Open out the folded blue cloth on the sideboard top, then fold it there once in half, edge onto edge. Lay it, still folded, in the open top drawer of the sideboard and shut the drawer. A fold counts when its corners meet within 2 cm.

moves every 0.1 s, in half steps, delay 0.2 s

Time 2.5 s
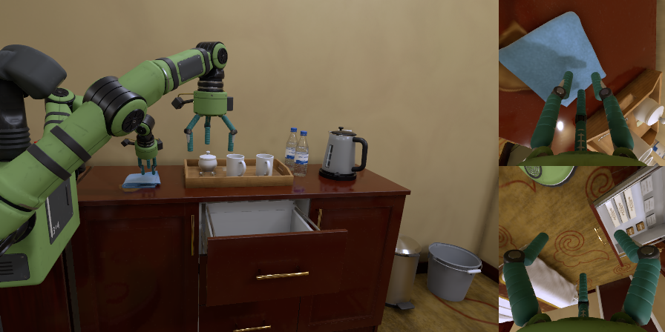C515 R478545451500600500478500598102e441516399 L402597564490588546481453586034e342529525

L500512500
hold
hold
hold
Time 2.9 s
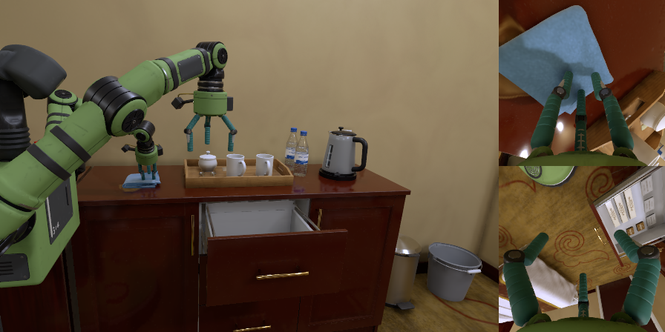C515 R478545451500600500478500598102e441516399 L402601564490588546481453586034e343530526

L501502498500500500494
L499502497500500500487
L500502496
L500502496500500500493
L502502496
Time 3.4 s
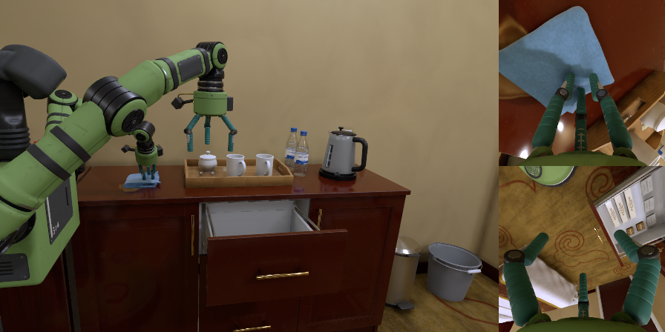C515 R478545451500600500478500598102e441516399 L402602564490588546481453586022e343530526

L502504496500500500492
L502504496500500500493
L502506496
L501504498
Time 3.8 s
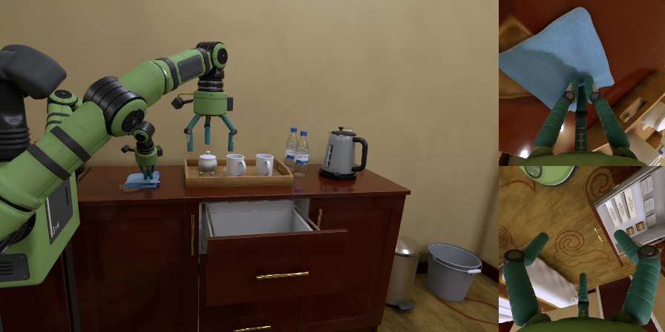C515 R478545451500600500478500598102e441516399 L402602563490588546481453586008e343530526

hold
L500502500500500500496
hold
hold
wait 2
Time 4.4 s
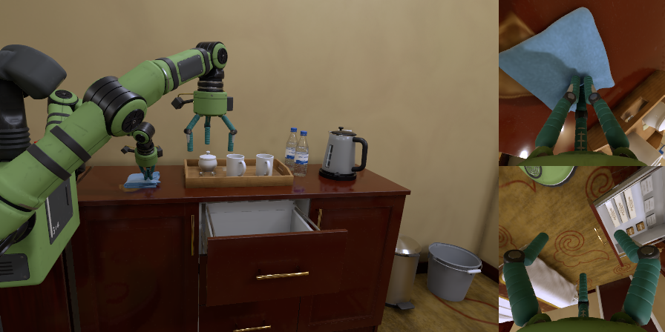C515 R478545451500600500478500598102e441516399 L402602563490588546481453586009e343530526

hold
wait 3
L496480498
L492456499499500497500
L486424496500500494500
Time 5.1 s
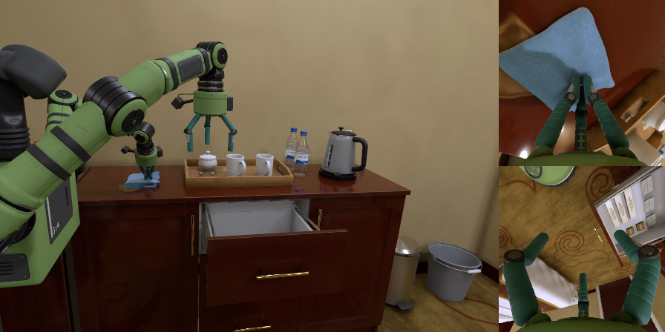C515 R478545451500600500478500598102e441516399 L402602563490588546481453586008e343530526

L480402496502500490500
L474388494504500486500
L470384494504500484500e437502454
L468386493505500483500e434526466
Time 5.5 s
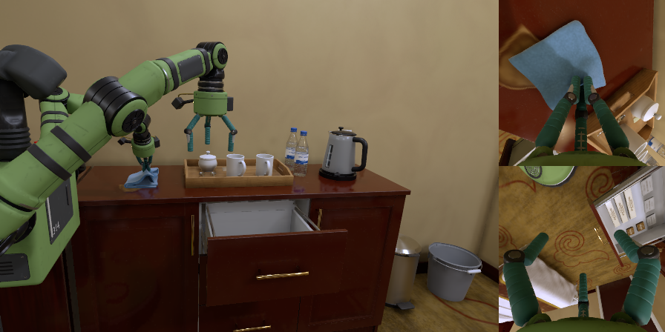C515 R478545451500600500478500598102e441516399 L400591562493588547479453586008e338527522

L465388490504500480500e436542476
L462390488505500478500e441548480
L456392486505500478500e447546480
L453394483505500476500e451538473
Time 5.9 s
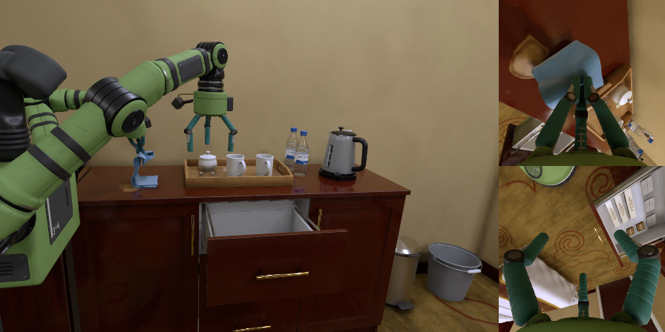C515 R478545451500600500478500598102e441516399 L395572561502587549474453585008e328529515

L449398481506500474500e455530468
L440408477504500474500e455542473
L428420475504500474500e453554472
L415440471504498476500
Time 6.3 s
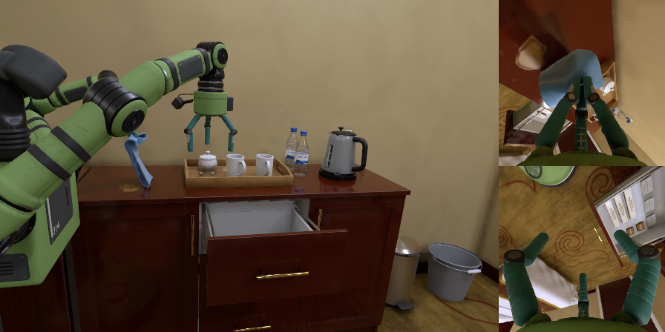C515 R478545451500600500478500598102e441516399 L388555558514585551468455583007e319535511

L406456472505498476500e452570465
L406472472506500481500e458574470
L411482474504500486500e465570475
L425492482501500492500e475550477
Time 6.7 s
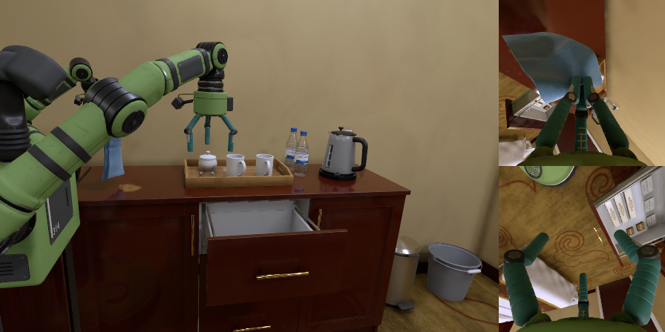C515 R478545451500600500478500598102e441516399 L374545554526580554462457582007e311544506

L444496488
L466500493
hold
L496500498500500500500
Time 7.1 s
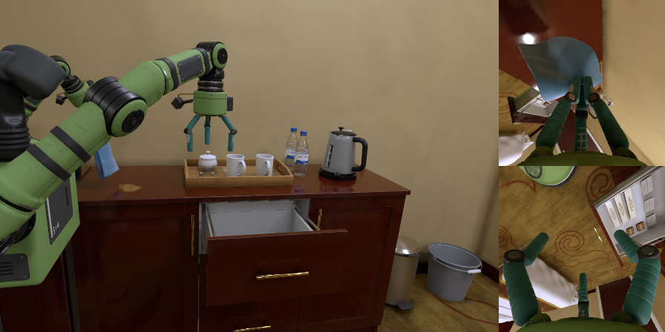C515 R478545451500600500478500598102e441516399 L362543550530578555460458581007e307554502

hold
hold
hold
hold
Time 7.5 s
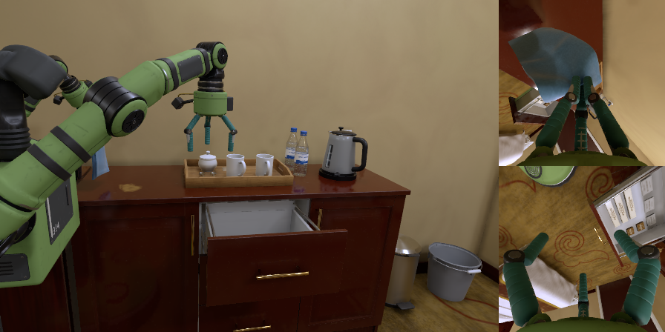C515 R478545451500600500478500598102e441516399 L361543550530578555460458581007e306555501

hold
hold
hold
hold
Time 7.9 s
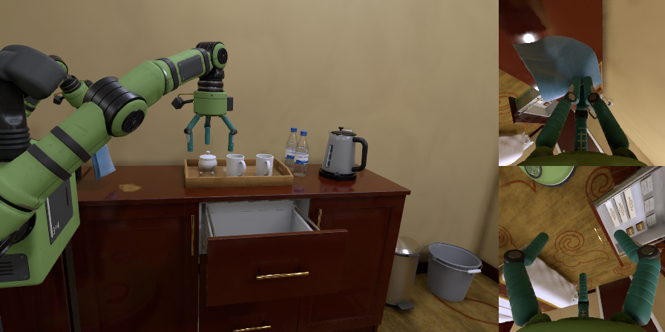C515 R478545451500600500478500598102e441516399 L361543550530578555460458581007e306555501

hold
hold
hold
hold
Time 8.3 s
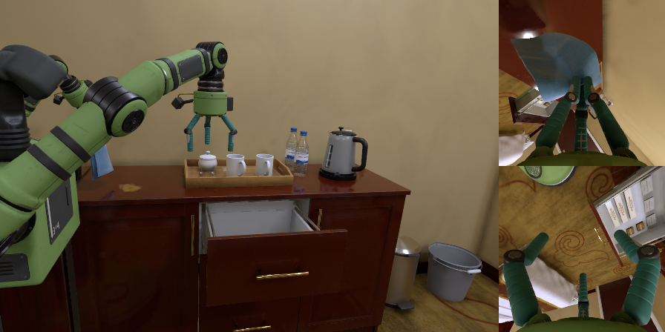C515 R478545451500600500478500598102e441516399 L361543550530578555460458581007e306555501

hold
hold
hold
hold
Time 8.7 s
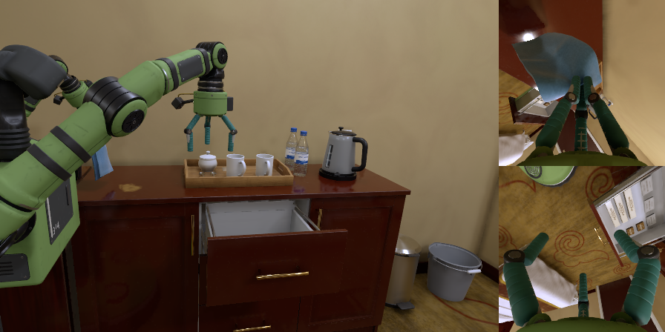C515 R478545451500600500478500598102e441516399 L361543550530578555460458581007e306555501

hold
hold
hold
hold
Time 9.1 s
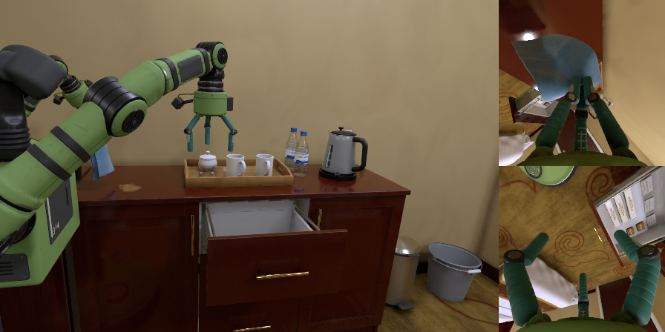C515 R478545451500600500478500598102e441516399 L361543550530578555460458581007e306555501

hold
hold
hold
hold
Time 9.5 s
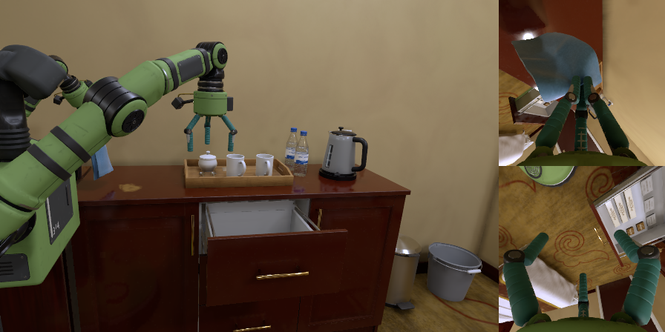C515 R478545451500600500478500598102e441516399 L361543550530578555460458581007e306555501

hold
hold
hold
hold
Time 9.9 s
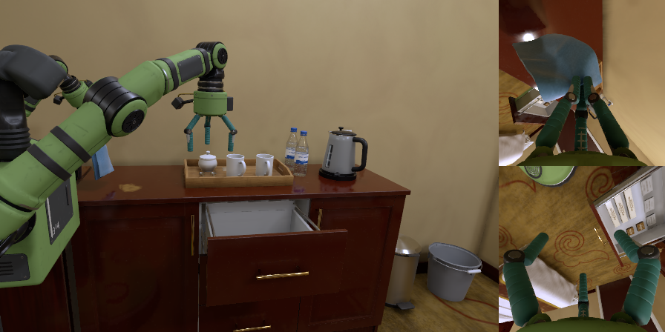C515 R478545451500600500478500598102e441516399 L361543550530578555460458581007e306555501

hold
hold
hold
hold
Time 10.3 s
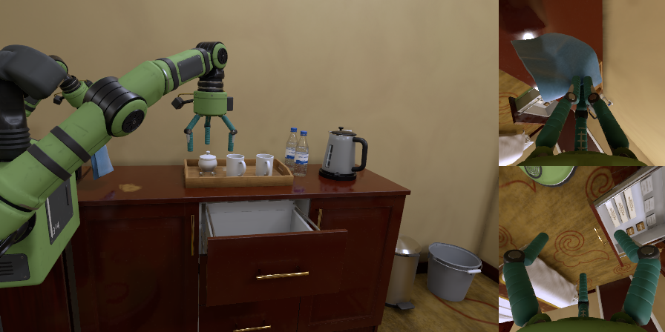C515 R478545451500600500478500598102e441516399 L361543550530578555460458581007e306555501

hold
hold
hold
hold
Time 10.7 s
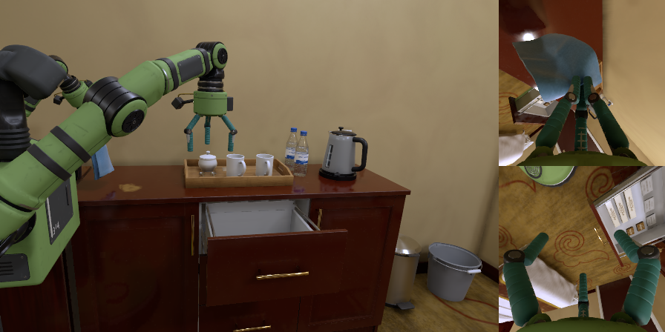C515 R478545451500600500478500598102e441516399 L361543550530578555460458581007e306555501

L506518500
L514536504
L530556506501500498500
L545564512
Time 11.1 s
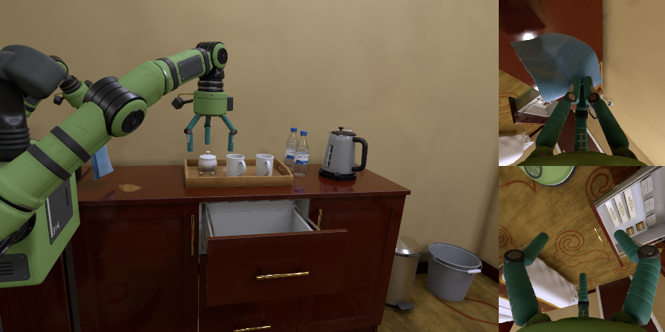C515 R478545451500600500478500598102e441516399 L362544550530578555460458581007e306555501

L561566514
L572564515
L578562515501500498500
L578560515
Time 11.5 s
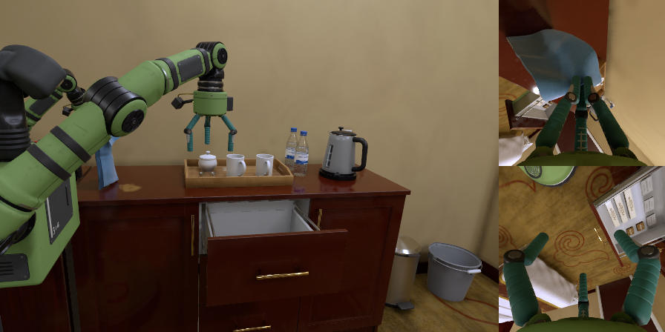C515 R478545451500600500478500598102e441516399 L369554552530578555459458581007e306560502

L577560517
L577560517499500497500
L577562517
L576564516
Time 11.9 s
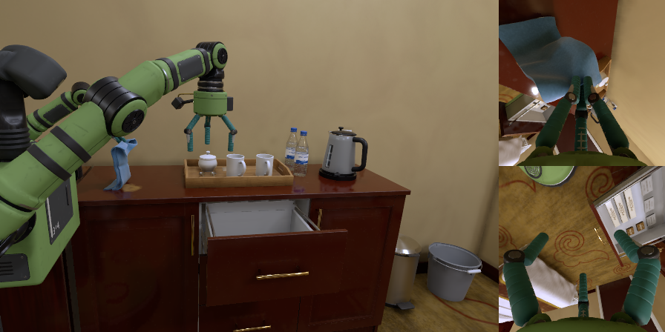C515 R478545451500600500478500598102e441516399 L381564555531577555459458581007e309561507

L574564515501500498500e531500539
L574564515e531504541
L574564515502500496500
L574566515
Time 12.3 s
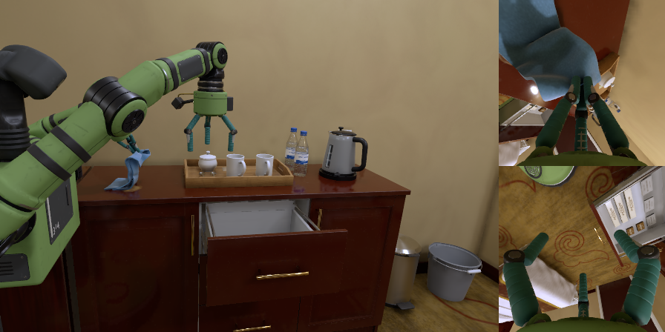C515 R478545451500600500478500598102e441516399 L394575558531577555459459581007e313561513

L572566515
L570566514501500498500
L557566513
L544562509
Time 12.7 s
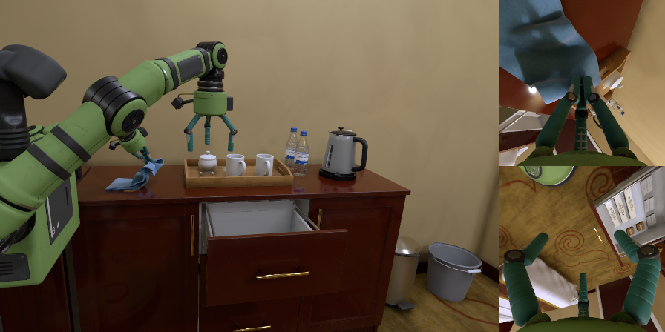C515 R478545451500600500478500598102e441516399 L407587560532577555458459581007e321560522

L524554505
L510540502501500498513
L500524500
L498508499500500500531
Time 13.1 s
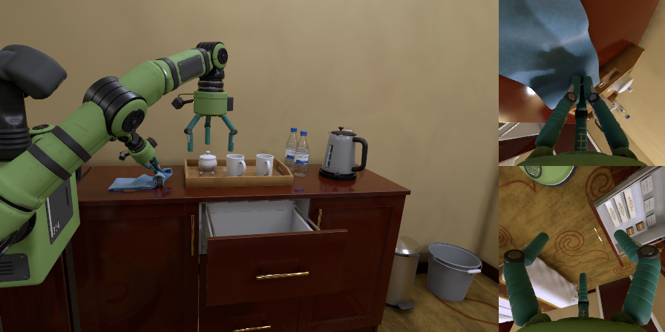C515 R478545451500600500478500598102e441516399 L413595562532577556458459581007e325560525

L498496499
L500490500
L500486500e501510503
L500480500e501508503
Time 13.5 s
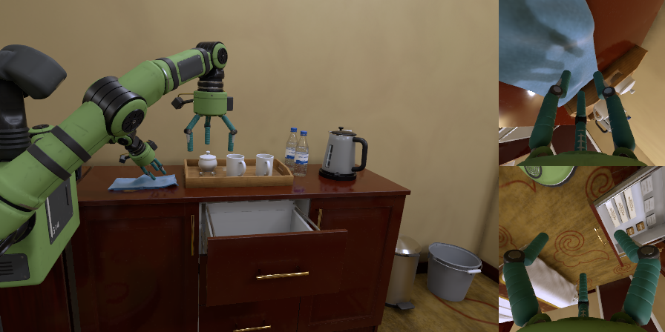C515 R478545451500600500478500598102e441516399 L412597562532577556458459581041e324560525

L497458497
L496434494
L494412489497494497500
L493406486492486492500
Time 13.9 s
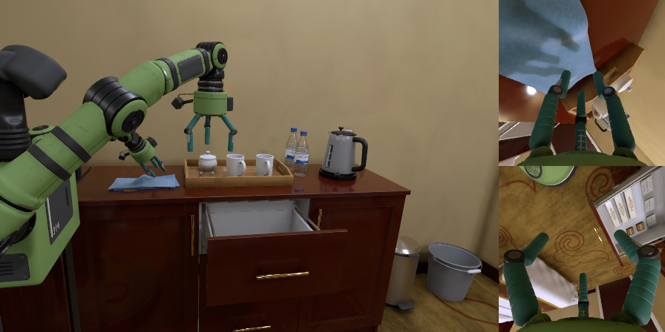C515 R478545451500600500478500598102e441516399 L412593561532577555458459581041e325561525

L493428486482472486500
L496456488473460480500
L498484490466448477500e534502523
L498496490465442475497e528508520
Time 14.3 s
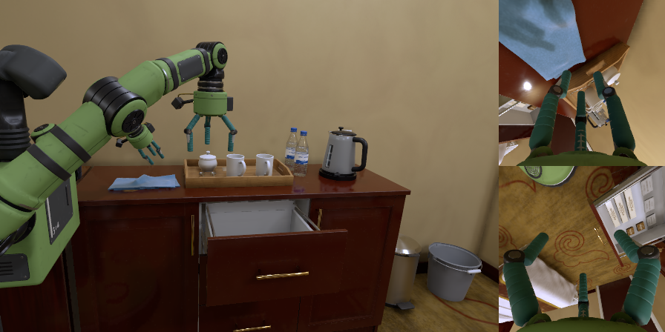C515 R478545451500600500478500598102e441516399 L411578559531579553446468578041e328559528

L498502490463440474500e525508517
L498504488464440472500
L498504488461440473500
L498504488461440473500
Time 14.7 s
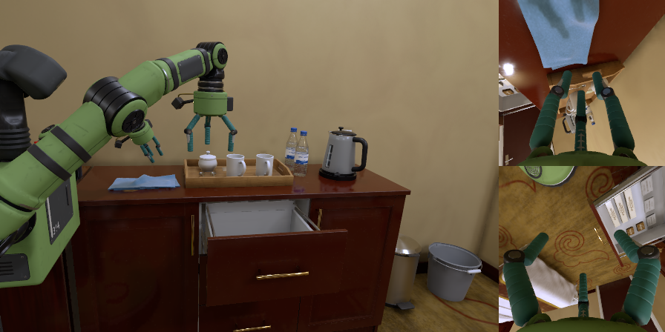C515 R478545451500600500478500598102e441516399 L411578558527584547423489563038e332560530

L500504489461440473500
L499504491464440472500
L499504491464440472500
L500504489462440471500
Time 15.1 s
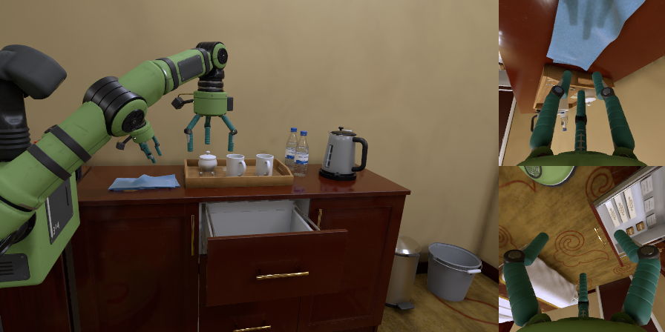C515 R478545451500600500478500598102e441516399 L411579556526589537407513533038e334560531

L498504488461440473500
L500504489461438473497
L500504489461438473500e489512495
L500502489462440471500
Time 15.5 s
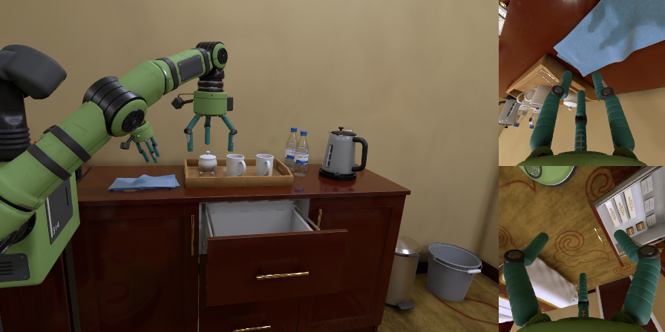C515 R478545451500600500478500598102e441516399 L410579554529592528405531496038e333561531

L500502489462440471500
L499502491464440472500
L502504490462440471500
L502502490462440471500
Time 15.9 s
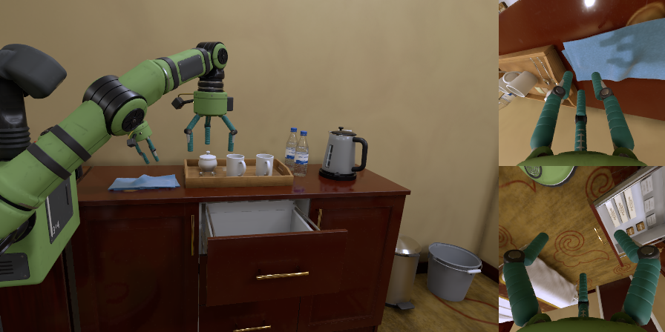C515 R478545451500600500478500598102e441515398 L410580552536591519419540458035e331562530

L502502490462440471500
L499502491463440474500
L499502491465444475500
L499502493468450478500e477514482
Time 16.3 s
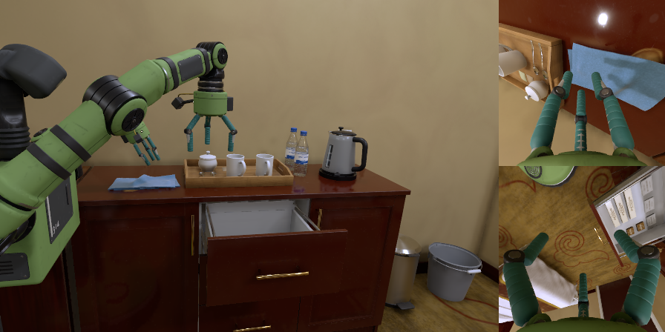C515 R478545451500600500478500598102e441515398 L411580551544589514445539426035e327563527

L500500494475462481500
L502500496482472486500
L501500498489484491500
hold
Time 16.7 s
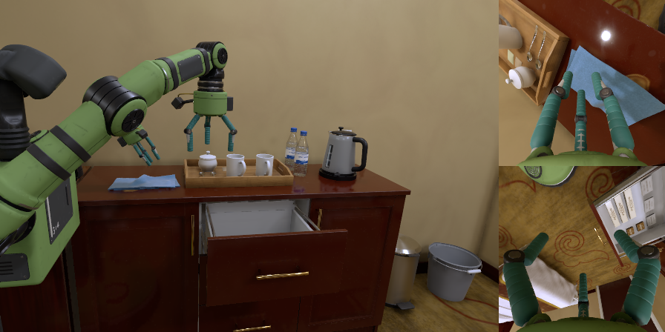C515 R478545451500600500478500598102e441516398 L411580550551585512472530409035e323565524

hold
L500500500
hold
hold
L504502500505516509500
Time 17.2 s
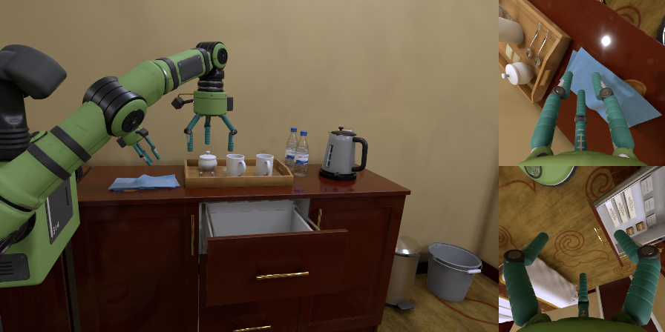C515 R478545451500600500478500598102e441516399 L411580550553584512478527406035e322566523

L508506501511534520500
L514510502519558532500
L518512503522574541500
L520514504525586545500e586480555
L520514504526588547500e594486554
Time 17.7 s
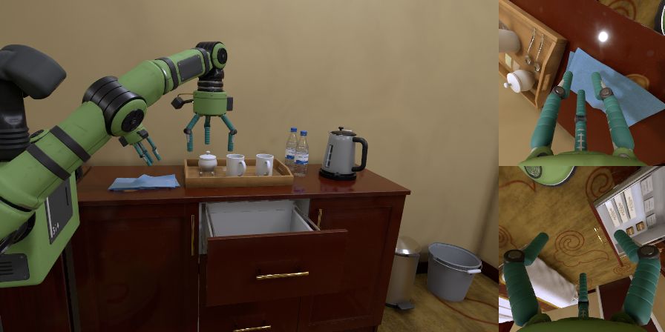C515 R478545451500600500478500598102e441516399 L412581550548587508462529412035e326564526

L519514506528590548500e597492549
L519512506526588547500e597494542
L517510505524576542500
L514508504519562534500
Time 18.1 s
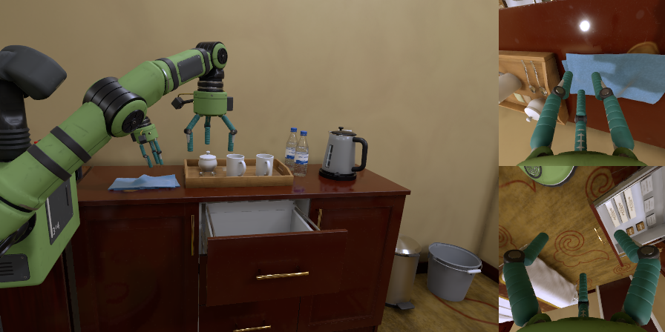C515 R478545451500600500478500598102e441516399 L415583550526596503420524445035e340561534

L511508505516552528500
L509506504514546523500
Re500498500 L507506503513540521500e532488507
L507504503510534517500e523484503
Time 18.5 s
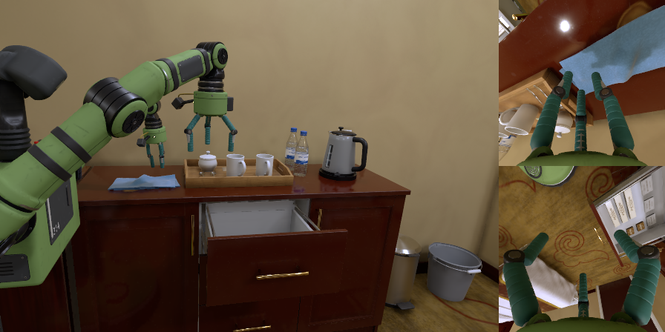C515 R478545451500600500478500598102e441516399 L417585551506599509401507486035e353561540

Re502496496 L507504503510530517500e516476502
L507504503508528516500e515478500
L507504503508528516500e515478500
L507504503508530516500e515480500
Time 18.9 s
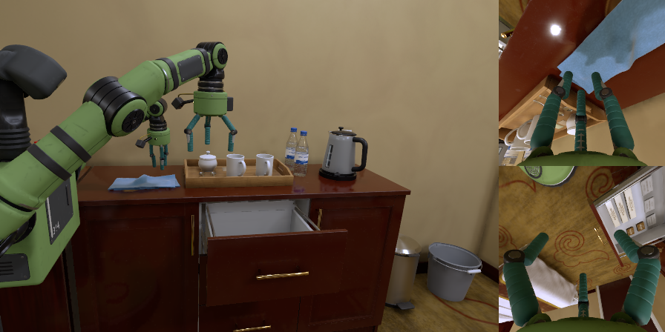C515 R478545451500600500478500598102e441516399 L418586552499599514400498504035e356559540

L507504503510532517500e515478500
L509504504512536518500e509456495
L511504505511540520500e509432489
L512504503512542522500e508412482
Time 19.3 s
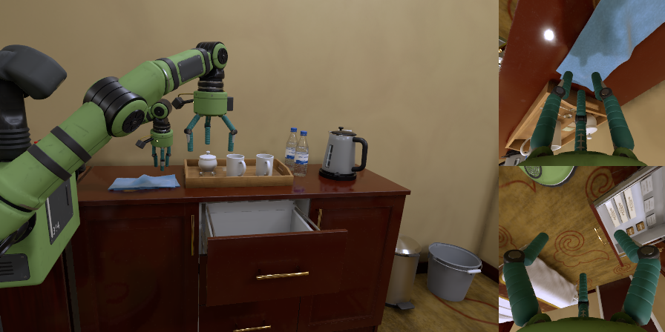C515 R478545451500600500478500598102e441516399 L419586552492598519403488520035e359556540

L514504504515552528500e516394472
L519506506520566534500e529382462
L522508509524580542500e537398463
L524508510524588547500e542426472
